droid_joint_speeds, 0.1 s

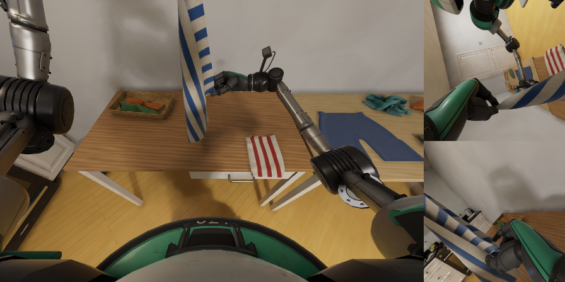R joints 45 19 -30 69 105 -66 10, 544 3 1140, -46 85 -26, 88 48 0, 20, tips 15 23 125, 15 72 125, 6 44 74, -10 40 66, -21 39 59. L joints 76 23 -22 83 102 -92 -98, 510 54 1422, 61 -61 -50, 70 71 0, 0, tips 10 -43 124, 18 -49 125, 6 -45 63, -10 -43 56, -22 -42 51. Torso joints 388. Base. Head 0 52. Camera 82 0 1438, 60 0 -80, 0 -100 0

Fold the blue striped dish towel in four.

[0.00, 0.00, 0.00, 0.00, 0.00, 0.00, 0.00, 0.88, 0.000, 0.000, 0.000, 0.000, 0.000, 0.000, 0.000, 0.000, 0.000, 0.000, 0.000, 0.000, 0.000, 0.000, 0.000, 0.00, 0.00, 0.00, 0.00, 0.00, 0.00, 0.00, 1.00, 0.000, 0.000, 0.000, 0.000, 0.000, 0.000, 0.000, 0.000, 0.000, 0.000, 0.000, 0.000, 0.000, 0.000, 0.000, 0.000, 0.000, 0.000, 0.00, 0.00, 0.00]
